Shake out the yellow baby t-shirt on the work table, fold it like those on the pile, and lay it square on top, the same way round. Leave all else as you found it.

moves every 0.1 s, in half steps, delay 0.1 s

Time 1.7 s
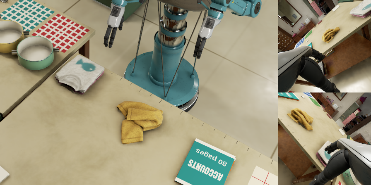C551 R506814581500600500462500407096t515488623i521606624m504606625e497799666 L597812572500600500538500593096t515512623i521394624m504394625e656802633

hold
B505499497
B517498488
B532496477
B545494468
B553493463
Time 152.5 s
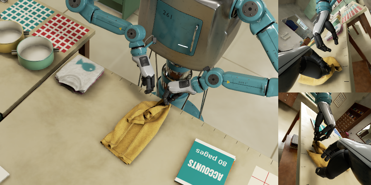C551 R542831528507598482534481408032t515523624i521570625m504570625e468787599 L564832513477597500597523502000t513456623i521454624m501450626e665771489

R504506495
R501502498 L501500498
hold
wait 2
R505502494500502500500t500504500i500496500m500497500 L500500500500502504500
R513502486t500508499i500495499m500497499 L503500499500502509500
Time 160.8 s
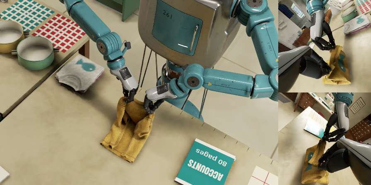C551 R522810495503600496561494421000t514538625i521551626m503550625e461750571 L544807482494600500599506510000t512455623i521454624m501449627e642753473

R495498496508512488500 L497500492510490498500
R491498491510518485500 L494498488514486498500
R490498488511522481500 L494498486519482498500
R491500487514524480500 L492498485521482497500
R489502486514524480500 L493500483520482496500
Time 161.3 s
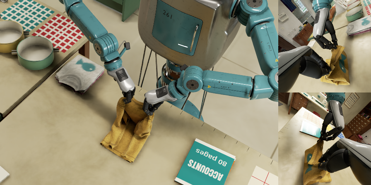C551 R521809494514599501551494414000t514538625i521551626m503550625e461751572 L543807480495599509598503520000t512455623i521454624m501449627e641753473

R488504483512524479500 L492500480519482498500
R487504485512524479500 L493502479519480498500m504514492
R487504485512524479500 L491502478519482498500
R485506486513524482500 L491504478519482498500
R484508483513524482500 L491506478519482498500
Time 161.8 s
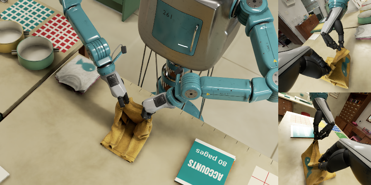C551 R519810491531595508532497405000t514538625i521551626m503550625e461754572 L541807477495597525594496534000t513455623i521454624m502449627e639754472

R485508481512524479500e504508497 L491508478519480498500
R485508481512522479500 L489510477519480498500
R484506483512522479500 L488512479520482496500
R485508481514524480500 L488512479521482497500
R485512481514524480500 L487512476521482499500
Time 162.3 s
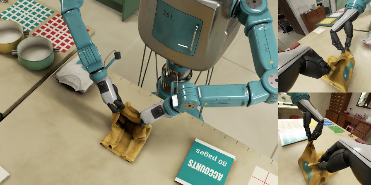C551 R515812486552585510509506401000t514538625i521551626m503550625e462757571 L538809471491590542586485549000t513454623i521454624m503448627e635756472

R485514481511524481500 L487514476519482498500
R485516481511524481500 L488516479519482498500
R486518482514524480500 L489520481519480498500
R486518482514524480500 L487522480519480498500
R486520482512524479500 L488522479519480498500
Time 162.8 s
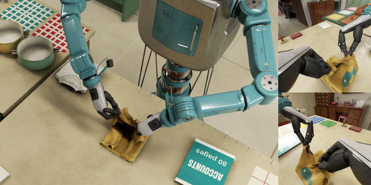C551 R512815481568573507490519402000t514538625i521551626m503550625e465762570 L535813466484581556576474559000t513454623i521454624m503448627e631759473

R486522482512524479500 L490522480519482498500
R488524483512524479500 L492522480520482496500
R487524485513524482500 L491524482520482496500
R488526488513524482500 L490526484519480498500
R489526486511524481500 L491526487519480498500
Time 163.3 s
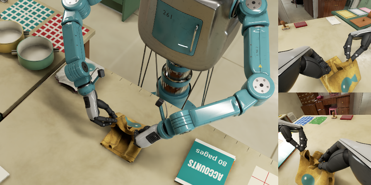C551 R509820476581558499474534410000t514538625i521551626m503550625e468767569 L532818461476571567565460565000t513454623i521454624m503448627e625763474

R489528486512524479500 L494528488519482498500
R490528488514524480500 L495532491519482498500e481512506
R493528492514524480500 L495532491519480498500e482512505
R494528495512524479500 L498532490520480496500
R495532496512524479500 L500534491520482496500
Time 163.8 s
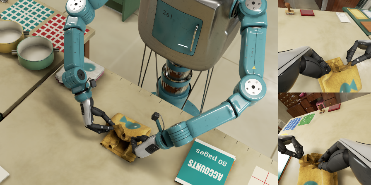C551 R507827472589543486463550422000t513538625i521551626m503550625e472772568 L529825458465559573552448567000t513454623i521454624m503448628e620767476

R497530496513522482500 L498534495519482498500
R498526499511518486500 L500528496516484499500
R498518499508514488500e505504498 L499522497512490499500
R498510499 L499510497505494498500
hold
